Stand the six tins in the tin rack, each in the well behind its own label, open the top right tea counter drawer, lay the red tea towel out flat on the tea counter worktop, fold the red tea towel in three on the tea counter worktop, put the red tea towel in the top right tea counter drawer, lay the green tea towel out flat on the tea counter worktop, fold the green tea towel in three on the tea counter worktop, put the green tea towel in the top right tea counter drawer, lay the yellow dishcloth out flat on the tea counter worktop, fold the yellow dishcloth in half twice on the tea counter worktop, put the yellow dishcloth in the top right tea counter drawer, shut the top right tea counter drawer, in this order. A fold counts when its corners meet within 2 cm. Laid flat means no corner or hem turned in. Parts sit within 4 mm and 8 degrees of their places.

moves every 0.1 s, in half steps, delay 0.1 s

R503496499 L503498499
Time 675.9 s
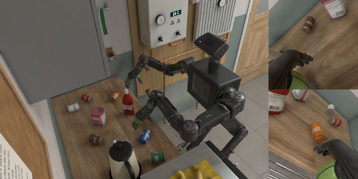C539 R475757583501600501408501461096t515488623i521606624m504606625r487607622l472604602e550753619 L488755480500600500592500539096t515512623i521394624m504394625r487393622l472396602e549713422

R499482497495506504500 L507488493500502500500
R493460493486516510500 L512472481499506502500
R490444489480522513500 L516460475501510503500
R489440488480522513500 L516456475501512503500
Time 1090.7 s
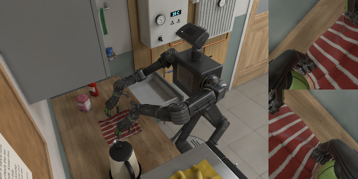C539 R438767514501600501424501436047t515516625i522578625m504578625r487578622l472580609e489743593 L458765470500600500598500521046t515483625i521423626m504422626r488422622l472419610e537688430

R503506499 L503506499
R506516499 L503514499
R506522499501500498500 L503520499
R503520499 L503520499
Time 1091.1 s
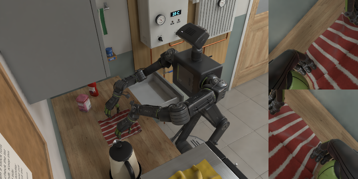C539 R438769514501600501424502435047t515516625i522578625m504578625r487578622l472580609e489744593 L457768470500600500598500521046t515483625i521423626m504422626r488422622l472419610e537690430

R503516499 L503516499
R503512499 L503512499
R503512499 Lt501500500
Rt501500500 L503510499
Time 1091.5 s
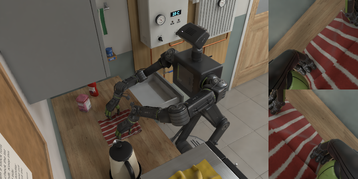C539 R438771514501600501424501436047t514516624i522578625m504578625r487578622l472580609e490744593 L457770470500600500598500521046t514484624i521423626m504422626r488422622l472419610e537692430

R503510499 L503508499
hold
R504508500 L503506499500500500500
Ri499500500m501501501 Lt502500500
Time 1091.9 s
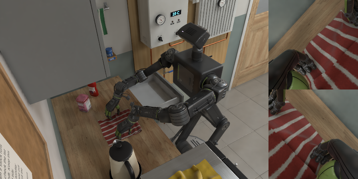C539 R438771514502600501424502436047t514515624i521578625m504577625r487578622l472580609e490744593 L457770470500600500598500521046t514484624i521423626m504422625r488422622l472419610e536692430

L503506499500500500500
Rt502501500
R504506500m500502501 Lt502500500m501499500
hold
Lt503500500i499499500
hold
Rt501503500i500497500m500499501r500498500l500497500 Lt502497500i500502500m500502500r500502500l500503500
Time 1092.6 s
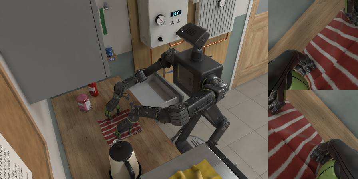C539 R438771514501600501424502436047t515516624i521578625m504577625r487578622l472580609e490744593 L457770470500600500598500521047t515485624i521423625m505422625r488422622l472419610e536692430

Rt501512499i500494500m500497500r500494500l500494500 Lt501488499i500506499m499503499r500506500l500507500
R503508499t502525495i500488498m500494499 Lt502476496i500513498m500506499
Rt502531491i500485497m500491498r500495500l500495500 Lt503467491i500517496m500509498r500505500l500504499
Rt501519495m500492499r500495500l500495500 Lt502477493i500513497m500508499r500505500l500505500
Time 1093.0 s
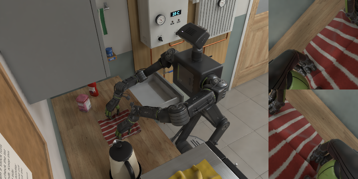C539 R438772513501600501424502435023t516533622i521568624m504573624r487573622l472575609e490744593 L457770470500600500598499521024t516468622i521432624m504427624r488428622l472426610e536692430

R503504502t500503500i500496500m500495500r500494500l500494500 Lt500493498i500506499m500506500r500507500l500506500
R505504503t499493504i500501501m500498501r500493500l500494500 Lt499506503i500501501r500507500l500507500
Rt499491504m500499502r500494500l500494500 L506502499t499508504i500500501m500502501r500506500l500506500
R503506502t499492503i500502501r500496500 L506504499t499509504i500498502r500504500
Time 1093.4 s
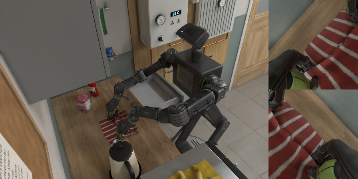C539 R438772513501600501424501435009t516540621i521562623m504566623r487565622l472567610e490744593 L457770470500600500598500521006t517458620i521440623m504435623r488435622l472433609e537692430

Rt499493502r500497500l500497500 Lt499507503r500503500l500503500
Ri500501501m500500501l500498500 L504506500t499506502m500500501r500503500l500503500
Rt499494502i500501501
Rr500499500 Lt500505502
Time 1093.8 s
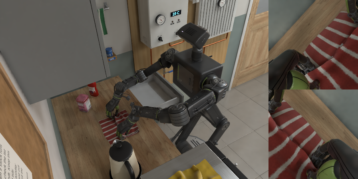C539 R438772513501600501424501435014t515535622i520563625m504565624r487561622l473563609e490744593 L457770470500600500598500521011t515464622i521440624m504436624r488440622l472438609e537692430

Rt500494502i500503501m500501501r500501500l500501500 Lt500506502i500496501m500499501r500498500l500498500
Rt500491502i501505501m500504501r500506500l500506500 Lt500509502i500493501m500497501r500493500l500493500
Rt500489502i501506501m500505501r500509500l500509500 Lt500512502i500491501m500495501r500490500l500491500
Rt500489502i500506501m500505501 Lt500512502i500492501m500495501r500492500l501492500
Rt499489501i500505500m500504500r500504500 L503506499t500512502i500494501m500495501
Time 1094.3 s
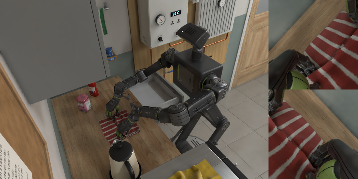C539 R438771514501600501424501436023t515530623i521567625m504568625r487569622l473571610e490744593 L457770470500600500598500521023t515470623i521432625m504432625r488431622l472430609e537692430

Rt499490501i500504500m500503501 Lt500511501i500495500
R503508502t500490501i500503500m500503501 Lt500510501
Rt500496501i500499500m500499501r500498500l500498500 L506506499t500504501i500499500r500504500l500503500
Rt501510499i500495499m500498500r500495500l500495500 Lt501490498i500506499m500502499r500506500l500505500
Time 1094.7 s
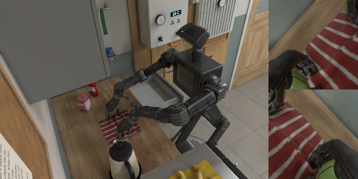C539 R438771513502600501424502435031t515524624i521570625m504570625r487570622l473572609e490744593 L457770470500600500598500521033t514477624i521428625m504430625r488431622l473428609e536692430

Rt502524493i500488497m500495498 Lt503476494i500513498m500506498
Rt504534487i499483495m500492497 Lt504466487i500518495m500509497r500502500
Ri499486496m500492498r500497500l500497500 Lt503474489i500514496m500508498l500502500
R504502500t502515494r500497500l500497500 Lt502485494i499510497m500506499r500502500l500503500
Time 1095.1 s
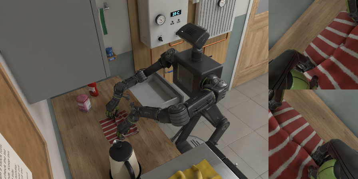C539 R438772514502600501424502435002t516545619i520560623m504562622r487565622l473567610e490744593 L457770470500600500598500521000t517454618i521440623m504437623r488435622l473433610e537692430

R504504500t502513495m500496500r500496500l500496500 L504502500t501489496i499509498r500503500l500504500
R503506502t501509497i500491498r500496500l500496500 L504504500t500493498i499508498m500503500r500504500l500504500
Rt501504499i500494499m500499500r500496500 Lt500498500i500506499r500504500l500504500
Rt500499501i500496500m500500501l500497500 L503506499t499502502i500504500m500501501r500503500
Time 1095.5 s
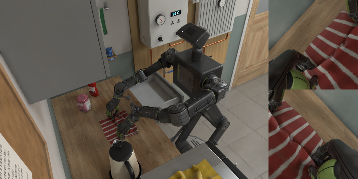C539 R438772514501600501424501435000t516545620i520560624m504560623r487560622l473562610e490744593 L457770470500600500598500521000t517454620i520439624m504439624r488440622l473438610e537692430

Rt500498501i500497500r500498500 Lt499503502i500503500r500502500
Rt500498501 Lt499504502i500501500r500502500l500502500
Rt500501500i500497499m500499500r500499500l500499500 Lt500501501i500502500m500501500r500502500
Rt501512496i500492498m500497500 Lt501494498i500505499m500503500
Rt503522489i500486495m500494498 Lt502486494i500509497m500505499r500501500l500501500
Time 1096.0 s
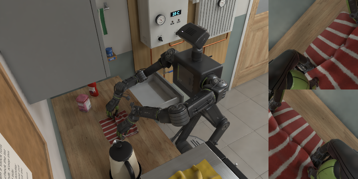C539 R438772513501600500424501435002t516543621i520559624m504560623r487558622l473560610e490744593 L457770470500600500598500521002t516458622i521441624m504440624r488443622l473441610e537692430

Rt503522489m500494498r500499500l500499500 Lt503477488i499514494m500508497r500501500l500501500
Rt503522488i499485494m500494498r500498500 Lt503476487i499515494r500501500l500501500
Rt503522488i499484494m500494498l500498500 Lt503476487m501508497r500501500
Rt503523488 Ll500501500
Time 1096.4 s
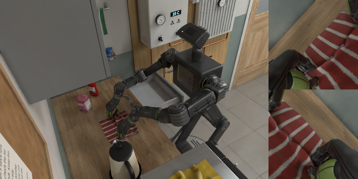C539 R438772514501600500424501435000t516544621i520559624m504558624r487556622l473559610e490744593 L457770471500600500598500521000t516456621i520442624m503441624r488444622l472442609e536692430

Rm501493498r500499500 Lt503476487i500516494r500501500
Ri499483494l500499500 L504506498t503475487l500501500
Rr500499500 Lm500508497r500501500
Rt503524488i499482493m500493497r500499500l500499500 Lt503475487m500509497r500501500l500501500
Rr500499500l500499500
Rt503525487m500493497r500499500 Li499517493r500501500
Rr500499500l500499500 Lt503474486l500501500
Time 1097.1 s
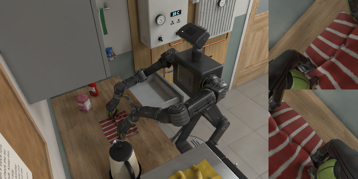C539 R438772513501600500424501435000t516544621i520559625m504557624r487554622l473556610e490744593 L457770470500600500598500521000t516456622i521442625m504442625r488446622l472444609e537692430

hold
L504506500
hold
R503508502 L504504500
R501492503 L504488498
R501472503 L502468497
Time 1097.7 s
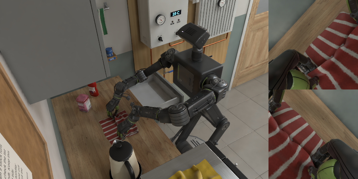C539 R438771514502600501424502435000t516544621i519559625m504557624r487554622l473555610e490744593 L457769470500600500598500521000t517455622i523442625m504442625r488446622l472445609e537691430

R499454502501500503500i500481493m501492497 L499452497499500502500i497518493
R500448500499500506500 L499448497498500503500m501507497r500501500
R497448498497500508500t504525487r500499500 L497450493497500505500e507472497
R490450496496500507500i501480492l500499500 L491452492496500510500i499519492l500501500e506472499
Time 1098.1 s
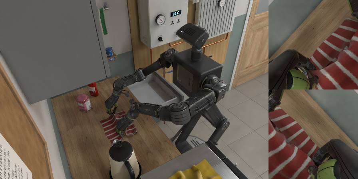C539 R437762513498600500424499435000t515544622i518559625m504556624r487553622l473555610e487741593 L456759469498600499598502521000t517454621i521441625m504444624r488447622l472445609e538686429

R485452493495500508500t504526486 L486454492496500510500m500507497
R483456489496500510500 L485456490495500508500
R483458489496500510500 L483456489494500510500t502475487
R483458489495500511500 L483458489495500511500
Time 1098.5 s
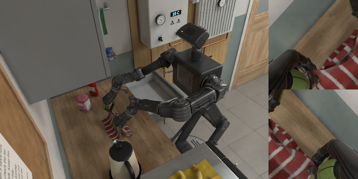C539 R433752511492600497424492436000t515544622i518559625m504556624r487553622l473555610e485738591 L452750467491599495597510521000t517454621i522441625m504445624r488447622l472445609e539681429

R481456488493500515500 L481458488494500513500i498520492r500501500
R480456487492500516500 L478456486492500516500t502475486m501507497
R477460488492500516500 L476458485492500516500l500501500
R477462488492500516500 L478464486492500516500m501507497e500488504
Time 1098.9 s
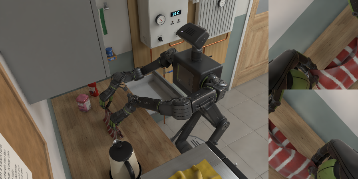C539 R427744509481598492426480436000t515544622i518559625m504556624r487553622l473555610e483736589 L447741464480598490596521520000t518453621i524441626m504445624r488448622l472446609e540679429

R483470489490500515500 L483472489492500516500r500501500
R489480495492500516500 L490480494492500516500
R498492499492500516500 L498492499492500516500
R506500501492502516500m500492496 L508502503492500516500
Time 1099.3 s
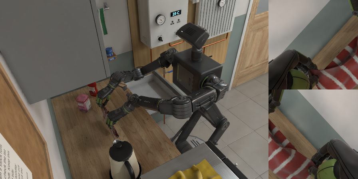C539 R423739507470594486429468438000t515544622i518559625m504556624r487553622l473555610e484737590 L443737463469594485592534518000t518453621i524441626m504445624r488449622l472446609e540678429

R513510506492502516500 L514510504492500516500
R516514508492500516500t504526486 L517514506492500516500
R518518509492500516500 L519518507493500515500
R521520508493500515500r500499500 L522522509494500513500
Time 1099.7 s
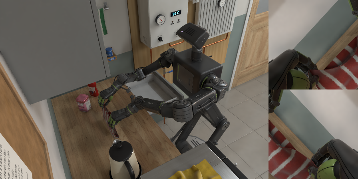C539 R426742508459589481433456440000t515544622i518559625m504556624r487553622l473555610e489742595 L446740464458588480588545516000t518453621i524441626m504445624r488449622l472446609e540683427

R526526511494500510500 L526528511493500512500e494526501
R529532514495500508500 L528534512494500510500e493526503
R531538515496500510500 L531536515496500510500e493532503
R531540515495500511500 L534540514496500510500e498534499
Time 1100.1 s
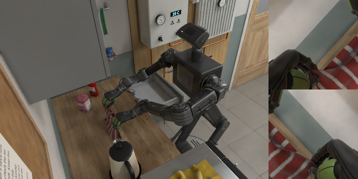C539 R431749511452585477437449442000t515544622i518559625m504556624r487552622l473555610e497748602 L451747467451584476584553514000t518453621i524441626m504445624r488449622l472446609e540689427

R533538516495500511500e541528528 L535538515495500508500
R535538515496500510500 L535540515495500508500
R533532516497500508500 L533530516496500510500
R531540515497500505500 L534540514497500505500
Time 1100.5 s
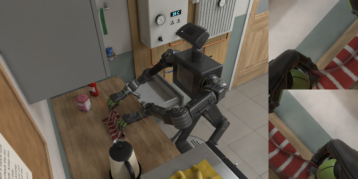C539 R438758514447581474441443443000t515545622i518559625m504556624r487552622l473555610e507754608 L458755470446580473580559513000t518453621i524441626m504445624r488449622l472446609e539696427

R531532515497500505500 L531534515497500505500
R531532515497500505500 L533532516497500505500
R533532516499500506500 L534532514497500505500
R533532516499500506500 L534532514497500505500e496530510
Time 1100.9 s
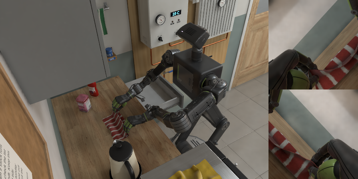C539 R444765517443578473443439445000t515545622i518559626m504556624r487552622l473555610e516758612 L464763473443577472578562511000t518453621i524441626m504445624r488449622l472446609e539703428

R534532514497502505500 L534532514499500506500e495528511
R532530513498502503500 L532528513
R521518511 L522518509499500502500
hold
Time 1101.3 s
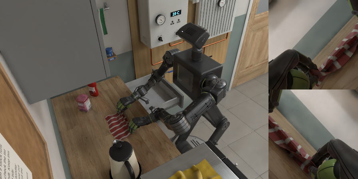C539 R450771520441576472444437446000t515545622i518559626m504556624r487552622l473555610e526762614 L470768476440575471576565510000t518453621i524440626m504445624r488449622l472446609e538709430

Li496521491
R501500498
Lt501475486
hold
hold
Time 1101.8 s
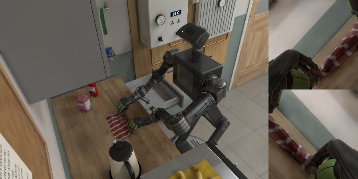C539 R450771520441576472444437446000t515545622i518559626m504556624r487552622l473555610e526762614 L470769476440575471576564510000t518453621i526441626m504445624r488449622l472446609e538709430

R504496500503498495500 L504498500504500493500
R506494501507496485500 L507496500508502484500
R507494504509496478500 L509494501511504479500
R508494505509496475500 L511494502514504478500e511472483
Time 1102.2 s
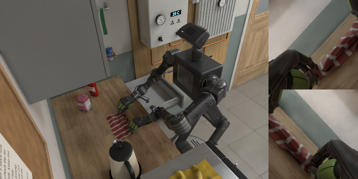C539 R451771521449582474440445443000t515545622i518559625m504556624r487552622l473555610e520758616 L471769476448582475582556512000t518453621i526441626m504445624r488449622l472446609e539706428

R510494504510496476500 L511494502515502476500e508470486
R510494504510496476500 L511494502513502475500m500508496e508470486
R511494505510496476500 L511496502512504477500e510476487
R511494505510496476500 L511496502514504478500e511476486
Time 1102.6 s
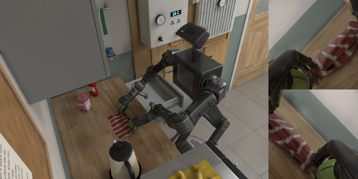C539 R453770522466592479433461437000t515544622i518559625m504556624r487552622l473555610e512751618 L473768478463591485591540515000t518453621i526441626m504446624r488449622l472446609e541700425

R510494504510496476500 L509494501515502476500e510474487
R510496504510496476500 L509496501513502475500l500501500e506472490
R507494504510498476500 L509492501512502477500
R507496504510496476500 L511496502514504478500
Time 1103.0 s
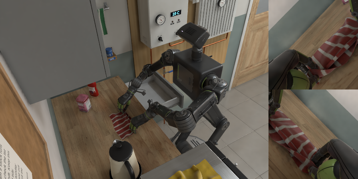C539 R456770523483598486429478433000t515544622i518559625m504556624r487552622l473555610e504747616 L475768478479598495596521516000t518453621i526441626m504447624r488449622l472447609e543694423

R505494503508498484500 L507494500510502485500
R504498500 L504498498504500493500m501506497
hold
hold
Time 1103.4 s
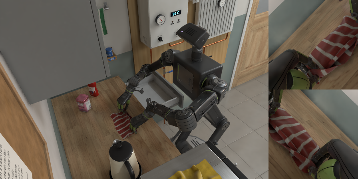C539 R456770524491599489428486432000t515544622i518559625m504556624r487552622l473555610e502746615 L476767479486599499598514516000t518453621i527441626m504447624r488449622l472447609e544693422

R500488500 L501488498
R498476499 L499478497
R497470498 L498472496
R495472497 L496472495
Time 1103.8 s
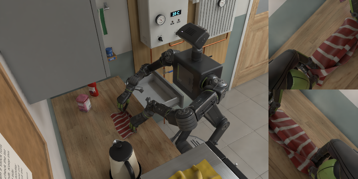C539 R456766523491599489428486432000t515544622i518559625m504556624r487552622l473555610e500745614 L476764478486599499598514516000t518452621i527441626m504447624r488449622l472447609e544691422

R493472496 L494472494e503476499
R493474496 L494474494
R492474495 L492474495
R492476495 L492476495
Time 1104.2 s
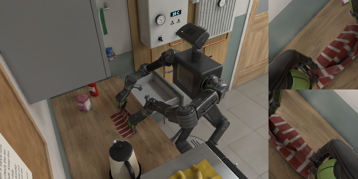C539 R454761522491599489428486432000t515544622i518559625m504556624r487552622l473555610e497743612 L474759477486599499598514516000t518452621i527441626m504447624r488449622l472447609e545686422

R496484495 L496484495
R501494498
L503498499
hold
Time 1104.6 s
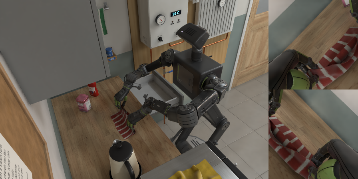C539 R453759522491599489428486432000t515544622i518559625m504556624r487552622l473555610e496743611 L473757477486599499598514516000t518452621i527441626m504447624r488449622l472447609e545685422

hold
R492480495499500502500 L492482495499500502500
R480464490498500503500 L481466488498500503500
R475460487497500505500 L476460485499500506500
R476462485497500505500 L475462484499500506500e504476500
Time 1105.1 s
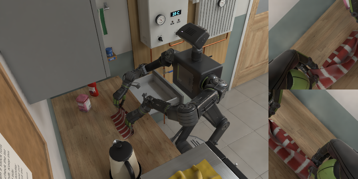C539 R449754520489599488428483432000t515544622i518559625m504556624r487552622l473555610e493741609 L469752475484599498597516516000t518452621i527441626m504447624r488449622l472447609e546683422

R476464485499500506500 L475464484497500505500
R473468486499500506500 L475468484497500505500
R472472485496500507500 L473472483496500507500
R470472484495500508500 L470472484496500510500
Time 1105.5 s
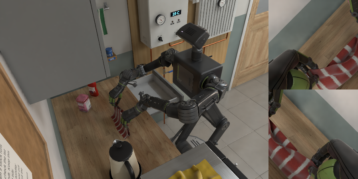C539 R442747517485598486429479433000t515544622i518559625m504556624r487552622l473555610e490739604 L463745472480598496597521515000t518452621i527441626m504447624r488449622l472447609e546679423

R467474484496500510500 L468474483496500510500
R467474484496500510500 L467476482496500510500
R467478482496500510500 L465478481494500510500
R467480482496500510500 L468482483495500508500e493496507
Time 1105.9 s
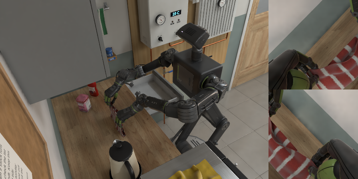C539 R434743513478596483431473433000t515544622i518559625m504556624r487552622l473555610e487738600 L454740468473596493595528515000t518452621i527441626m504447624r488449622l472447609e545679424

R480488490496500507500 L481488488e494498506
Le499498502
hold
hold
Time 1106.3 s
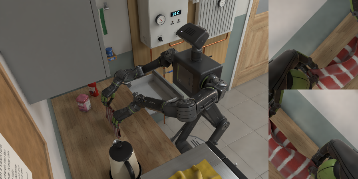C539 R431741512476595481432469434000t515544622i518559625m504556624r487552622l473555610e487738599 L451739467472596492595529514000t518452621i527441626m504447624r488449622l472447609e544678424

R503496499
hold
hold
hold
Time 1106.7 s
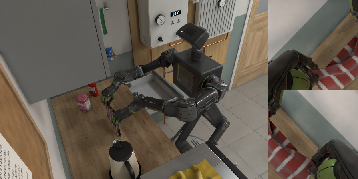C539 R431741511475595481432469434000t515544622i518559625m504556624r487552622l473555610e487738598 L451739467471595492594529514000t518452621i527441626m504447624r488449622l472447609e544678424

hold
hold
hold
hold
